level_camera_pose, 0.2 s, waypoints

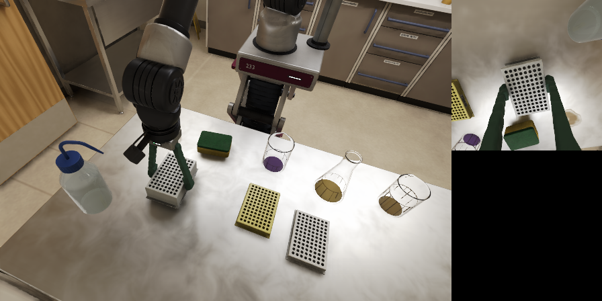R -99 484 328, 0 100 0, -95 0 32, 82. Camera 1409, 6 75 66, 100 -7 0
R475621332500600500405500532082

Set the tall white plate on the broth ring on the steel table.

R475615332500600500405500531073
